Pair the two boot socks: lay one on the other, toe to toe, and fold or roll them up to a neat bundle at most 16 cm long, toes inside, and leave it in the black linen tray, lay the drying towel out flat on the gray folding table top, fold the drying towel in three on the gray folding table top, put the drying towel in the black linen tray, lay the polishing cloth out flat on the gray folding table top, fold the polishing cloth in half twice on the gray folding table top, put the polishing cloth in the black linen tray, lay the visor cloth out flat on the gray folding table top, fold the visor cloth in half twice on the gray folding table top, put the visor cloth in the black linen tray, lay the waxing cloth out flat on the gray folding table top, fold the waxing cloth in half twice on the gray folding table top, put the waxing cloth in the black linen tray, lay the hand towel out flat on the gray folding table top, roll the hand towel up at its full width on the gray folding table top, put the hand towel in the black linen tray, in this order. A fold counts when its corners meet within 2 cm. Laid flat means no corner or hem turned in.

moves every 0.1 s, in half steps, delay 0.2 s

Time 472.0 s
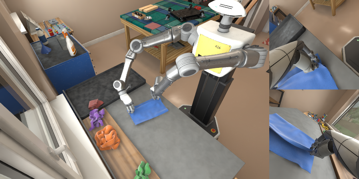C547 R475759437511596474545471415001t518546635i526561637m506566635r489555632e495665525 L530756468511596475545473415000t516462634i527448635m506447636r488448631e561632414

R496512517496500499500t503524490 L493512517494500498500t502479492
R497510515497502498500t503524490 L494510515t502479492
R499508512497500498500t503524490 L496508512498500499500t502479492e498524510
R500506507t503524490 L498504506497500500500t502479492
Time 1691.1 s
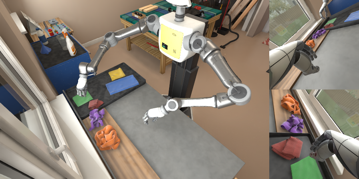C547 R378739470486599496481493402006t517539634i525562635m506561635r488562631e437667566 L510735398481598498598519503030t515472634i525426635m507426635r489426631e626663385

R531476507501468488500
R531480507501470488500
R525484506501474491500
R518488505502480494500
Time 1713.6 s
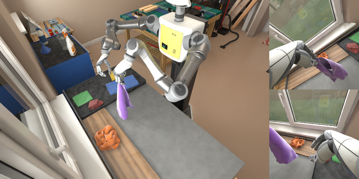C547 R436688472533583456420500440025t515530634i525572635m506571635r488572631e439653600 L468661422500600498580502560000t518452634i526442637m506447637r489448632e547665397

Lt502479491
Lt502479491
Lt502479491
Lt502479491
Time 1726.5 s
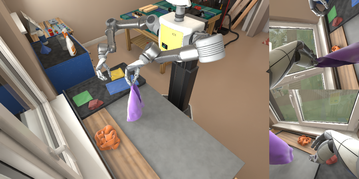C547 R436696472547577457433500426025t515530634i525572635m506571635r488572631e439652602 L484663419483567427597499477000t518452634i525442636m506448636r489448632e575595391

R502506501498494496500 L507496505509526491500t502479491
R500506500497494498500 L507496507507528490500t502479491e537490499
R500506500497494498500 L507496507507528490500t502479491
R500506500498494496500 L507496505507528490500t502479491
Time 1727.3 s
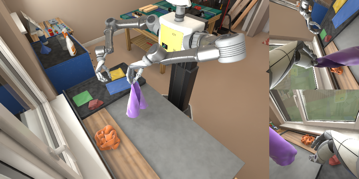C547 R436700472555573459440501420025t515530634i525572635m506571635r488572631e438650600 L486663422465577447580495440000t518452634i525442636m506448636r489448632e593593388

R500506497498494496500 L505498506507528490500t502479491e498456523
R502506497498494496500 L505496506505526489500t502479491e491448530
R502506497498494496500 L504496508505526489500t502479491e485450531
R501508498498494496500 L505498506505526489500t502479491e480460528
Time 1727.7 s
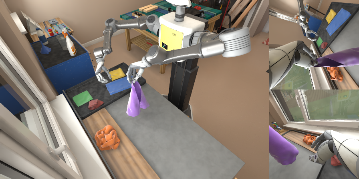C547 R435701471559570460443501418025t515530634i525572635m506571635r488572631e438651598 L486663423461582458566493425000t518452634i525442636m506448636r489448632e595587392

R501506496497494498500 L504496505505526489500t502479491e481480513
R503506495497494498500 L504496508505526489500t502479491
R503504495498492496500 L506500509505528489500t502479491
R503506495498492496500 L507500507506528487500t502479491
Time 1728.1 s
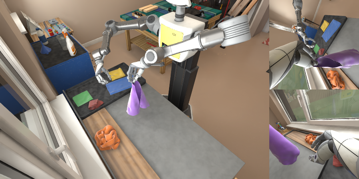C547 R435703470563568462447501415025t515530634i525572635m506571635r488572631e438654596 L487662424460586468552492415000t518453635i525442636m506448636r489448632e593580396

R502506494498494496500 L507498507506528487500t502479491
R502504494498494496500 L507496507508528489500t502479491
R502504497498494496500 L505496506507528490500t502479491e470530487
R505504496497494498500 L504498508505528489500t502479491
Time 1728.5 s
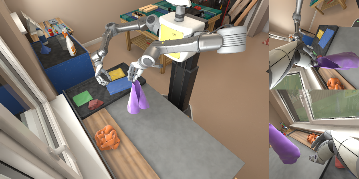C547 R436704469567565464452501412025t515530634i525572635m506571635r488572631e438658594 L487662426461590481531493405000t518453635i525442636m506448636r489448632e591587392

R502504497497494498500 L504498508505528489500t502478491
R503506495498494496500 L504498508506528487500t502478491
R502506494498494496500 L503498507506528487500t502478491
R502506494498494496500 L503498507505528489500t502478491
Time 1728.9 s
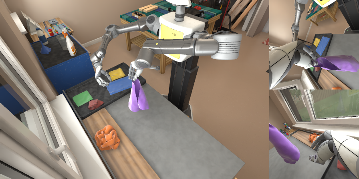C547 R436706468570563466456501410025t515530634i525572635m506571635r488572631e438662591 L488662428465593493510496401000t518453635i525443636m506448636r489448632e586593389

R503504495498494496500 L504498505504524491500t502478491
R504502498 L502498504505518493500t502478491e465510505
R506500499498498499500e498504489 L502500504503512495500t502478491
R503498500 Lt502478491
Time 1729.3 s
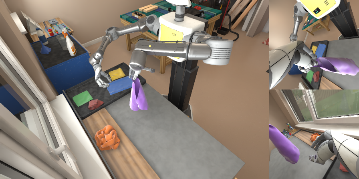C547 R436707467573560468460501408025t515530634i525572635m506571635r488572631e438666588 L488661429472596503490500400000t518453635i525443636m506448636r489448632e579597388

Lt502478491
Lt502478491
Lt502478491
Lt502478491
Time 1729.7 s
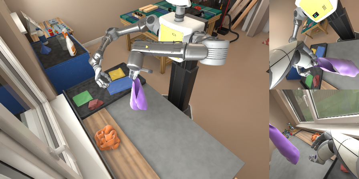C547 R436707467574559468461500408025t515530634i525572635m506571635r488572631e438666588 L488661429474596506485502401000t518453635i525443636m506448636r489448632e577597389

Lt502478491
R500498503 Lt502478491
Lt502478491
R502498501 Lt502478491
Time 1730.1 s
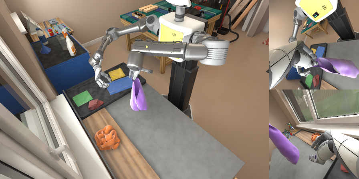C547 R436707467574559468461500408025t515530634i525572635m506571635r488572631e438666588 L488661429474596506485502401000t518453635i525443636m506448636r489448632e577597389

Lt502478491
Lt502478491
Lt502478491
Lt502478491
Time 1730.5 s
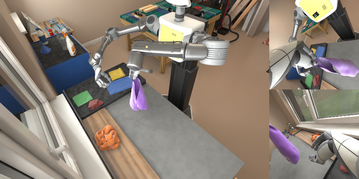C547 R436707467574559468461500408025t515530634i525572635m506571635r488572631e438666588 L488661429474596506485502401000t518453635i525443636m506448636r489448632e577597389

Lt502478491
Lt502478491
Lt502478491
Lt502478491
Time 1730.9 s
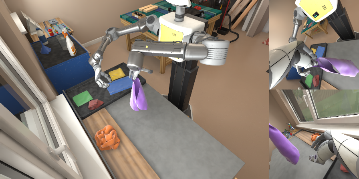C547 R436707467574559468461500408025t515530634i525572635m506571635r488572631e438666588 L488661429474596506485502401000t518453635i525443636m506448636r489448632e577597389

Lt502478491
Lt502478491
Lt502478491
Lt502478491
Lt502478491
Lt502478491
Lt502478491
Lt502478491
Lt502478491
Lt502478491
R504500498500498500500 L504498501t502478491
R507502493 L508498503500502500500t502478491
R515504486500498497500 L513498506500504500500t502478491
R522508479498496496500 L518498510500506500500t502478491
R526510477498494496500 L522500511500508500500t502478491
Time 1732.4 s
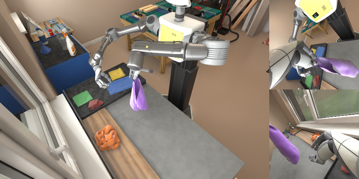C547 R437708466574559469461500408025t515530634i525572635m506571635r488572631e438667587 L489661430474596506484502401000t518453635i525443636m506448636r489448632e577597389

R527512475499494494500 L522500511500508500500t502478491
R526512477497496493500 L521498512500508500500t502478491
R528514478496496495500 L521498515500508500500t502478491
R529512479498496496500 L521498515500508500500t502478491
